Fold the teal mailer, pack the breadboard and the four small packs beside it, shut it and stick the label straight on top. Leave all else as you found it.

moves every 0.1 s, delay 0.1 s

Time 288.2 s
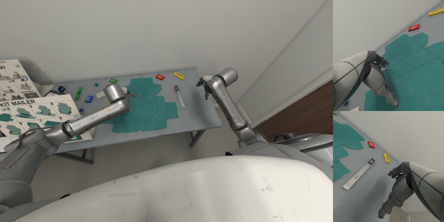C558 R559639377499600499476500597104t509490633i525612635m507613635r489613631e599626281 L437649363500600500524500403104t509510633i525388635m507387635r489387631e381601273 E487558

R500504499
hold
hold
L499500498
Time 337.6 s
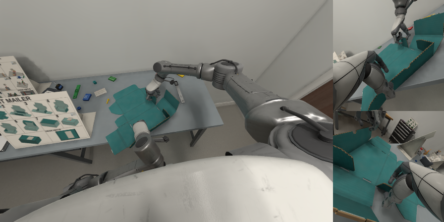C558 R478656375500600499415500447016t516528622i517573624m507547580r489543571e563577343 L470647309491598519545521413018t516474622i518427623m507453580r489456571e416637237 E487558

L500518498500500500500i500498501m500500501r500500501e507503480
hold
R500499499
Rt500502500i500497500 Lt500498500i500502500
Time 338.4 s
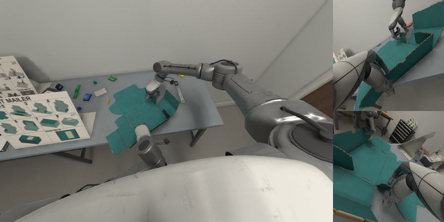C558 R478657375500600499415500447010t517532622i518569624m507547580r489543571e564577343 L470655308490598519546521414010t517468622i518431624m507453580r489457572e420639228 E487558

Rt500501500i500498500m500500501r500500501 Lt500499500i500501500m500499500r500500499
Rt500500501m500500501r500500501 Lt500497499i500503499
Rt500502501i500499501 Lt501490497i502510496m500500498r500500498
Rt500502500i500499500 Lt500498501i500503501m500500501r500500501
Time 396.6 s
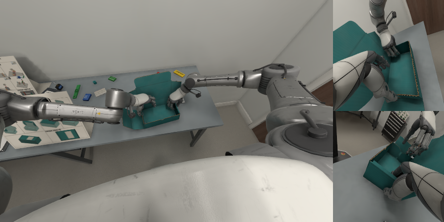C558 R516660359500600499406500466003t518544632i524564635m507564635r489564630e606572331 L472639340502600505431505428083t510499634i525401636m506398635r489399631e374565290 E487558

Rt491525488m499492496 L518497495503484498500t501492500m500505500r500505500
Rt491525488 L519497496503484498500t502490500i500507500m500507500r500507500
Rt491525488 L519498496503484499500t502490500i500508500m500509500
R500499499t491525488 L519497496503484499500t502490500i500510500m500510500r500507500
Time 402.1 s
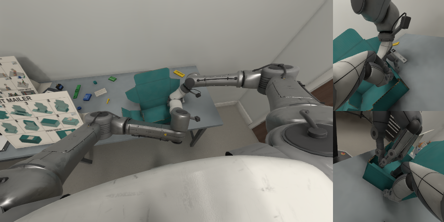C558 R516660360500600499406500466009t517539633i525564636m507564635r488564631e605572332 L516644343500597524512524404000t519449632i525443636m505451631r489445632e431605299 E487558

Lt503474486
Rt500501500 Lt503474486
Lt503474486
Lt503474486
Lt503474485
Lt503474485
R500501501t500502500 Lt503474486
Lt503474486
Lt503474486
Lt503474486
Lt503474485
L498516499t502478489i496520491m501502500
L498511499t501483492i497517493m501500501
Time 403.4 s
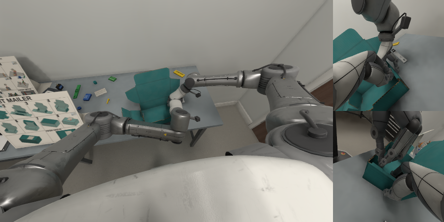C558 R516660360500600499406500466008t517540634i525565636m507565635r488564631e605572332 L516644343500597524512524404000t519449632i525442636m505452631r489445632e431605299 E487558

Rt500499500i500497500m499498500r501501501 L499504499t501486494i497515494m500499501
Ri500494500m499495500 L500495499t500491496i497512495
Rt500499500i500499499m500498500 L501489498t500492497i496511496m500499501
Rt500504499i499498499m500501500r500499500 L501489498t500492497
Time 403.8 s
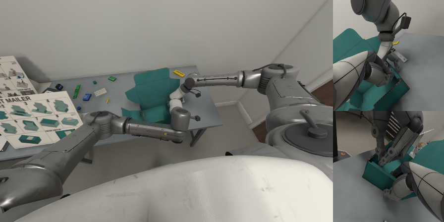C558 R516660359500600499406500466008t517539634i525563636m506563635r489565631e605572331 L515644342498598522512522403000t519450632i526443636m506451633r489445632e431605298 E487558

Rt501510497i499497498m500501499r500498499 Lt500492497i497511496
Rt501513496i499494498m500498498 Lt500494498i498509497m500498501
Rt501510497 Lt500495498
Rt500509497 Lt500496498i498508497m500497501
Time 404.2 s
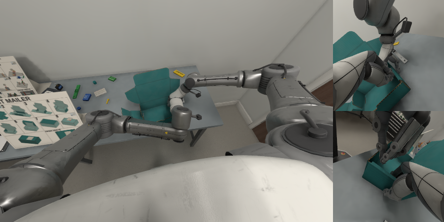C558 R515660359500600499406500466006t517541634i525563635m506563635r489563631e605572331 L515641341498598521512521403000t519450633i526443637m506451633r489445632e431604299 E487558

Rt500509497 Lt500496498
R499499498t500509497 L499500499t500494498i497509497m500498501
Rt500509497 L498500499t500493498
R499499498t500509497 Lt500493498i497509496
Rt500509497 Lt500495498i498508496
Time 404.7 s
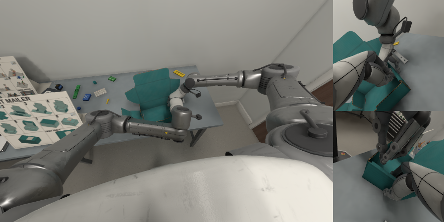C558 R515660359500600499406500466005t517541634i525563635m507563635r489563631e605572331 L515641341498598521512521403000t518451633i526442637m506450633r489445632e431604299 E487558

Rt500509497 Lt500496498i498508497m501497501
Rt500509497 Lt500494498i498510497m501498501
Rt501513496i499492497m500497499r500499500 L499497498t500491497i497512496m500499501
Rt502523491i498486495m500494498r500497499 L494484496500502500500t502481492i496517493m500502499e492492505
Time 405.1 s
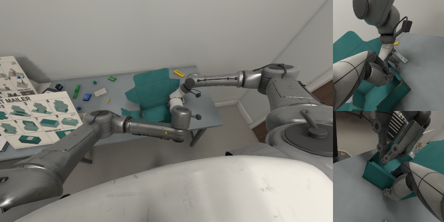C558 R515660359500600499406500466005t517541634i525563635m507563635r489563631e605572331 L515641341498598521512521403000t519450633i526442637m506450633r489445632e431604299 E487558

Rt503531485i497482492m499491496r500496499 L485473494500505500500t502481491e480486508
Rt503531485i497481492 L471478491500511500500t501488494i497512494m500499499r500498500e459484503
Rt503531485i496481492m499491496r500496498 L458489489499516500500t500498499i498507497m500496501r500499500e439484495
Rt503531485r500495498 L450496489499518501500t498509502i499499499m500490503r500495500e429480488
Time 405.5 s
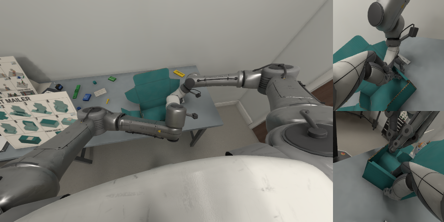C558 R515660359500600499406500466004t517543633i526562635m506563635r489563631e605572330 L509634339499598521504521402000t519449632i525442637m506450632r489444632e422600300 E487558

Rt503531484r500496499 L449498490499519501500t498508502i499501499m500493503r500498500e428476483
Rt503531484 L450498491498519500500t498510502i500498499m500491503r500495500e428471477
Rt502524489i499484494m500494497r500498499 L450498492498518500500t499504501i500500499m500497501r500499500e430467472
Rt500508497i500494498m500498499r500499499 L449498493499518500500t499505500i500496500m500495500r500496500e434462467
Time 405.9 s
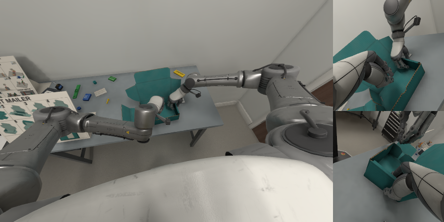C558 R516660359500600499406500466003t517543633i523563635m506562635r489561631e605572331 L489633335504598520477520405000t517457634i525441635m506441635r489440632e393590293 E487558

Rt500499500i500500499m500501500r500501500 L449498493499519500500t500502500i500499500m500499500r500499500
Ri500501500 L449498493498519500500t499504500i500496500m500496500r500496500
Ri500499500 L450498494498519500500t500502500i500499500m500499500r500499500
Rt500501500i500499500r500501500 L451499494498519500500t499504500i500495500m500496500r500496500
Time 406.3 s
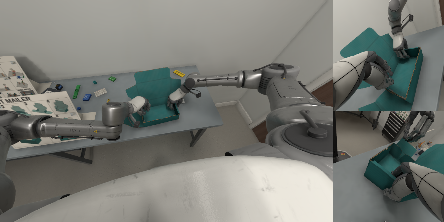C558 R516660359500600499406500466007t517540634i523564635m506563635r489562630e606572331 L468632333508598516452518414007t517461634i525438635m506438635r489437632e368574278 E487558

Rt500499500i499501500m500502500r500503500 L451499494498518500500t500501500i500499500m500499500r500499500e470450469
Rt499494500i499506500m500506500r500506500 L450500494498518500500t499504500i500496500m500496500r500496500e478448475
Rt498488499i500510499m500509500r500510500 L451501494499519500500t499506500i500494500m500493500r500493500e486447483
Rt498490500i502508500r500508501 L452503495499519500500t499508500i500492500m500492500r500492500
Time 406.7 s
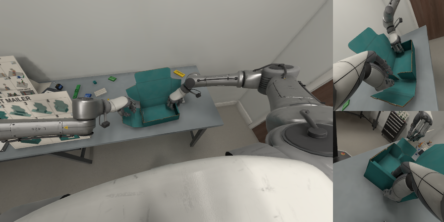C558 R516660359500600499406500466012t517538634i523567636m506566635r489565630e606572331 L448632330511599512431516430014t516464634i525434635m506434635r489434632e355554264 E487558

Ri502503500 L452505496498518500500t499505500r500495500
L453506497498518500500
Rm501500501 L456506497498517501500
Ri500499500 L472504497498511501500
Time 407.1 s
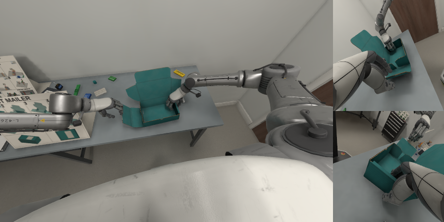C558 R516659359500600499406500466029t515528634i525574635m506573635r489573631e606572331 L428633328514599508414516451029t515472634i525427635m506427635r489426632e354533263 E487558

L489501498
L498500499
hold
hold
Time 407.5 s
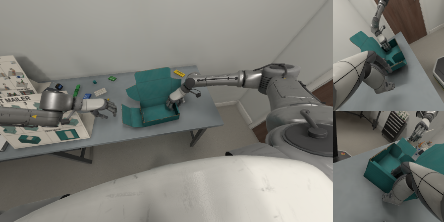C558 R516660359500600499406500466029t515528634i525573635m507573636r489573631e606572331 L421634327514599505410515459029t515472634i525427635m506427635r489426632e356526266 E487558

hold
hold
R501499499 L501499500
hold
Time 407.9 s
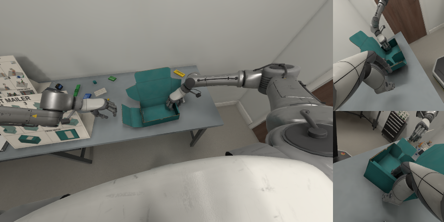C558 R516660359500600499406500466029t515528634i524573635m507573636r489573631e606572331 L421634327514599505410515459029t515472634i525427635m506427635r489426632e356526267 E487558

L501499499
hold
hold
R500499499500501500500t500503500i500496500m500496499r500496500 L498500505500502500500
R499498499500503500500t501506501i500495500m500494500r500495500 L495501512500504500500
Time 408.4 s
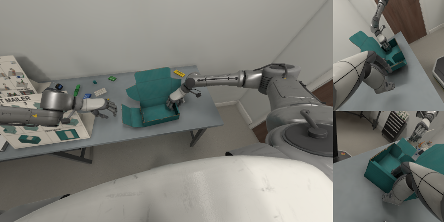C558 R516659359500600499406500466029t515528634i524573635m507573636r489573631e606572331 L421634327514599505410514459029t515472634i525427635m506427635r489426632e357526267 E487558

R499498500500504500500t501506500i500495500r500495500 L494502516500505500500
R499498500500504500500i500495500m500495500r500495500 L495505514500504500500
R499498499500504500500t501505500i500495500m500494500r500495500 L499518509
R499497499501504500500i500494500m500494500r500494500 L504531503
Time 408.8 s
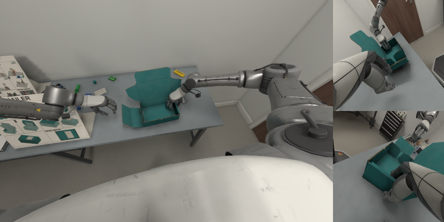C558 R515659359500600499404500470016t516534634i525567636m507566636r489567632e606571330 L419636333514599504408515465029t515472634i525427635m506426635r489426632e360525273 E487558

Rt501504500i500494500m500494500r500494500 L513526502501500500500
R500499499500501500500t501505500i500494500m500494500r500494500 L523510504501500499500
Rt500502499i500498499m500498499r500494500 L530496507501500498500
Rt501515495i499494497m499497497r500497499 L534489508501500497500
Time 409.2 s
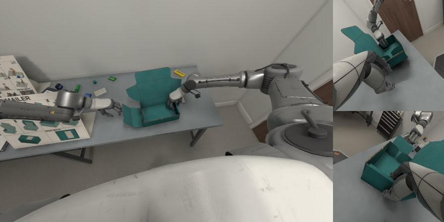C558 R515658359501600499403500474007t516537635i525560636m507560636r489560632e608571330 L424645335515599504408516465029t515472634i525427635m506427635r489426632e362535278 E487558

Rt503528488i498487494m499493496r500495498 L535488508502500495500
Rt505536483i497483492m499491495r500494497 L535491508503500493500
Rt504534483 L535495508503500491500m501500500
Rt504534484i496483492m500490495 L535498508503500489500
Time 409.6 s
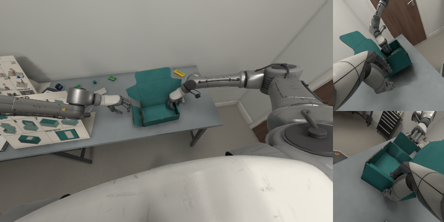C558 R515659359501600499403500474004t517539634i525559635m506559635r489559632e607571330 L438641339522597506409523466029t515472634i525427635m506427635r489426632e363539281 E487558

Rt504534484 L535501508504500487500
Rt504534484i498482492 L534504508504500486500t500501500i500499500m500498500r500499500
Rt504534484m499491496 L529507506504500488500t500503500i500496501m500497500r500497500
Rt504534484 L523509505503500493500t500501500i500497501m500499500r500499500
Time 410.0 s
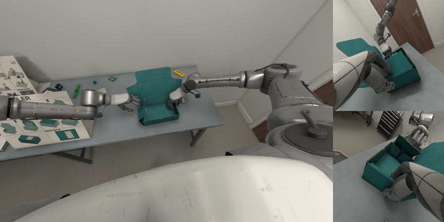C558 R515659359501600499403500474003t517539634i523559635m507559635r488558632e607571330 L454641344538592510414540467029t515472634i525427635m507426635r489426632e365553282 E487558

Rt504534484 L517511503502501499500t499504500i500494501m500497500r500496500
Rt504534484i494483492 L513513502500501505500t500501500i500497500m500498501r500499500
Rt504534484 L510515501498501512500t499504500i500497500m499493501r500496500
Rt504534484 L508516500496501516500t500501500i500501500m499497501r500500499
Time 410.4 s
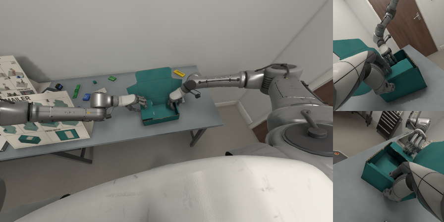C558 R515659359501600499403500474003t517539634i528558635m507558635r488558632e607571330 L462646346541590511415543469036t514475634i525422636m507424635r489422632e368561284 E487558

Rt504534484 L504517500495500518500i500501500m500498501
Rt504534484 L500517499495499517500t501496500i500503500m500499500r500502500
Rt504534484m499492496 L497516498497498514500t501493499i500504499m500502499r500505501
Rt504534484i493482492 L496514497498497511500t501492498i500505499m500503499r500500501
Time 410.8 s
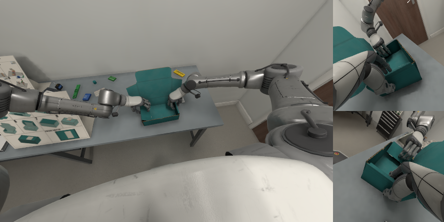C558 R515659359500600499403500475003t517539634i528558635m507558635r489558632e607571330 L462653346519598505408520467038t514476634i525423636m506420636r489422631e376554295 E487558

Rt504534484 L496511497498497509500t500493498i500505499m500504499r500501500
Rt504534484r500494497 L496508498497498507500t500496499r500502499
Rt504534484 L497505498498502506500t500497500r500502499
Rt504534484 L497503498499505505500t500496499i499504499m500502500
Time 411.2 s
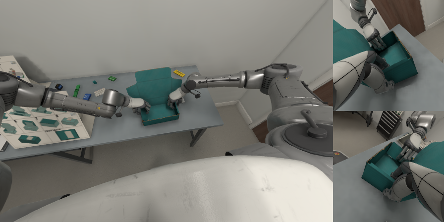C558 R515659359500600499403500474003t517539634i523559635m507559635r488558632e607571330 L461658345506600502407506464026t516467633i525426635m506423635r489422631e380552299 E487558

Rt504534484 L498502498499507503500t500495499i499505499m500503500
Rt504534484r501494497 L498501498499507502500t500495499i499506499
Rt504534484 L498501498500505499500t500495499i500507499m500503500
Rt503533484 L498502498501502495500t500494498i500508498m500503499r500501500
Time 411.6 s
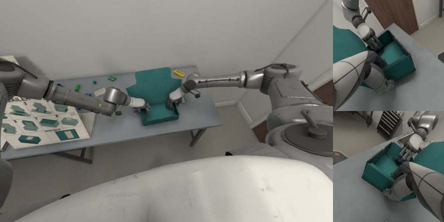C558 R515659359500600499404500474003t517539634i523559635m507559635r488558631e607571330 L460658345501600501404502472022t516464632i524427635m506424635r489424631e386546304 E487558

Rt503533484 L497502497502500491500t500492498i500509498m500503499
Rt503533484 L496502497503500488500t500492498i499509498m500503499r500501500
Rt503533484 L496503497504500486500t500491497i499510498m500503499r500501500
Rt503533484 L497503497504501486500t500491497i499511497m500504499r500501500
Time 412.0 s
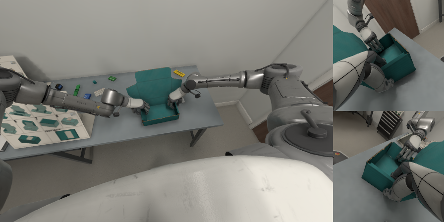C558 R515659359500600499404500474003t517539634i523559635m507559635r489558631e607571330 L460659345512599503404513474019t517462632i524428635m506426635r489425631e380552299 E487558

R500499499t503533484i499482491 L498503497503501491500t500490497i499512497m500505499r500502500
Rt503533484 L499502498501500497500t499490498i499513497
Rt503533484 L502501499498500506500t499490497i499514496m500505498r500502500
Rt503533484 L504500499496500513500t499489496i499515495m500506498r500502500
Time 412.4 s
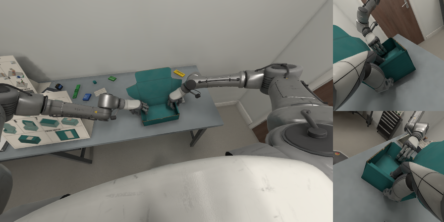C558 R515659359501600499403500474003t517539634i526559635m507559635r489558631e607571330 L460659345524597507407525475016t517460631i524429635m506427635r489426631e376559293 E487558

Rt503533484 L505500499496500516500t499487496r500502500
Rt503533484i495482492 L504500499496500516500t500486495r500502500
Rt503533484 L502500499497500510500t500484494i499513496r500503500
Rt503533484 L501500499499500504500t500482493m500503499
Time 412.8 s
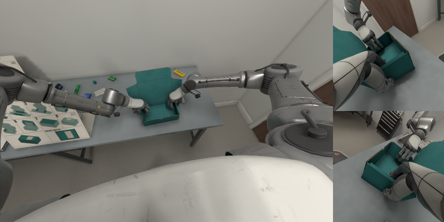C558 R515659359501600499403500474003t517539634i526559635m507559635r489558631e607571330 L460659345504600501404504473012t517459632i524432634m506431633r489428631e385548303 E487558

Rt503533484 Lt500481493i499513497m500503500r500503499
Rt503533484 Lt500480492i499514496m500504500r500503499
Rt503533484 Lt500479491i498515495m500505499
Rt503533484 Lt500478490i498515494m500505498
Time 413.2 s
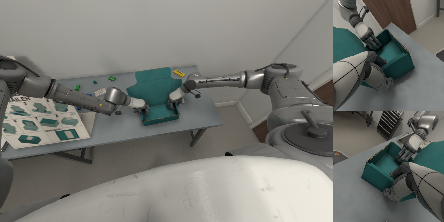C558 R515659359501600499403500474003t517539634i525559635m507559635r489558631e607571330 L460659345500600500404500473008t517458632i525435634m506432634r489432630e387546305 E487558

Rt503533484 Lt501477490i498515495m500505499r500502500
Rt503534484 Lt501476489i498516494
Rt503534484 Lt501475489i498516494m500505499r500502500
Rt503534484 Lt501475488i498516493r500502500
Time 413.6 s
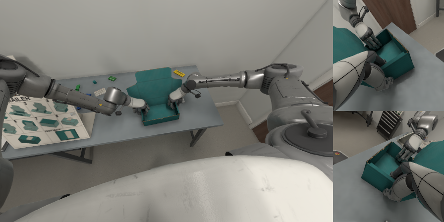C558 R515659359501600499403500474003t517539634i525559635m507559635r489558631e607571330 L460659345500600500404500473005t518457631i525436634m507435634r489433630e387546305 E487558

Rt503534484 Lt500475488m499505498r500503499
Rt503534484 Lt500475489i497516494
Rt503534484 L502499499500501499500t500475489
Rt503534484 L501499501501502496500t500475488m500505498
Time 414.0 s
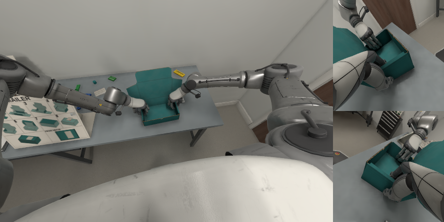C558 R515659359501600499403500474003t517539634i525559635m507559635r489558631e607571330 L460659345500600500404500473004t518456632i524437634m506435634r489434630e387546305 E487558

Rt503534484 L500499503502503492500t500475488i498517493
Rt503534484m499492497 L499499502503502487500t500475488
Rt503534484 L498499501504501484500t500475488
Rt503534484 L498500499504501482500t499475488
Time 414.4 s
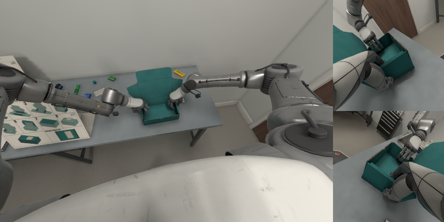C558 R515659359501600499403500474003t517539634i525559635m507558635r489558631e607571330 L460659346513599503404513476004t518456632i523437635m506435634r489434630e383550301 E487558

Rt503534484 L498501499504500484500t499476488i499517493
Rt503534484m500493496r500495498 L500500499503500490500t499476489r500503499
Rt503534484 L502499499501500497500t498477489
Rt503534484 L504499499499500505500t498478489
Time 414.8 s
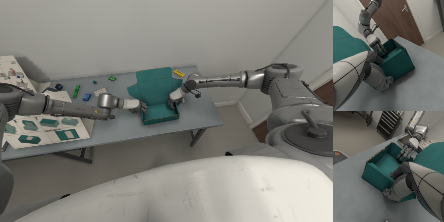C558 R516659359501600499403501474003t517539634i525558635m507558635r489558631e607571330 L459660346529595507407530478003t518455631i525436635m506435634r489433631e377560294 E487558

Rt502534484 L505498499498500510500t498478489
Rt502534484m499493497 L506498499497500512500t498478490r500504499
Rt502534484 L506499500497500513500t498477490
Rt502534484 L505499500497500514500t498477489
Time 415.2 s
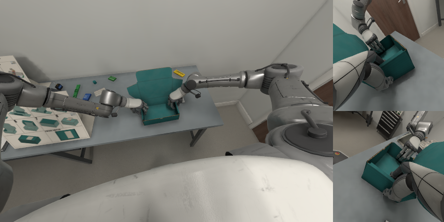C558 R515659359501600499403501474003t517539634i525558635m507558635r489558631e607571330 L460659346515599503404515476003t518456631i525437635m506435634r489434630e381554299 E487558

Rt502534484 L504499500497500512500t498476488i497516493m500504498
Rt502534484 L503500500499501507500t498475488
Rt502534484 Lt498475488m500503499
Rt502534484 L501499499500500500500t498475488
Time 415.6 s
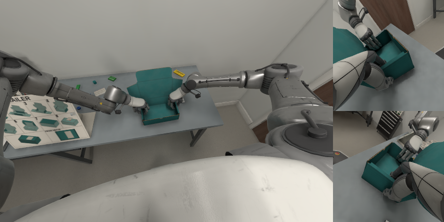C558 R515659359501600499403500474003t517539634i525559635m506558635r489558631e607571330 L460659346500600501403501477004t518457632i524438634m506436633r489436630e388545306 E487558

Rt502534484 Lt498474488
Rt501523491i498488495m500495498r500497498 Lt498474488
Rt500506498i499497499m500499499r500499500 Lt498474488
Rt500499500i500501500m500501500r500501500 Lt498474488
Lt497475488
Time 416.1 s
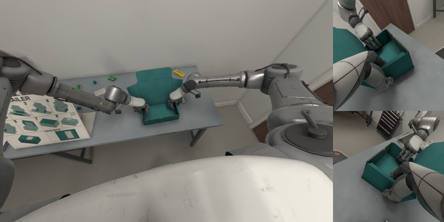C558 R515659359501600499403500474006t516537634i525559635m507559635r489558631e607571330 L460659346500600501403500476004t518457632i524438634m506436634r489435630e389544306 E487558

Rt500501500i500501500m500501500r500502500 Lt497475488
Rt500501499i500501500m500502500r500502500 Lt497475488r500502499
Rt500500499i500503500m500503500r500503500 Lt497475488
Lt497475488
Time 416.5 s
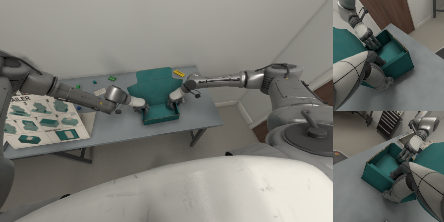C558 R515659359501600499403500474010t516534635i525560635m507561635r489560631e607571330 L460659347500600501403501476004t518457632i524438634m506436634r489435630e389544306 E487558

Rt500500499i500503500m500503500r500503500 Lt497475488
Rt500498499i500506500m500507500r500508500 Lt497473488i498517493m500504499
Rt500497499i500506500 L500500498t497473488
Rt500498500 Lt497474488
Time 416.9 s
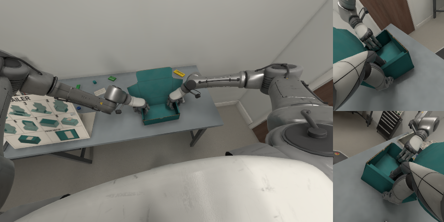C558 R515659359501600499403500474019t515532634i525566635m507567635r489566631e607571330 L460659346501600500403501476004t518456632i524437635m507436634r489435630e389545306 E487558

Rt500498500i500503500m500503500r500504500 Lt496474487
Rt499496501i500506500m500506500r500506500 Lt496474487m500505498
Lt496474487
Lt496474487
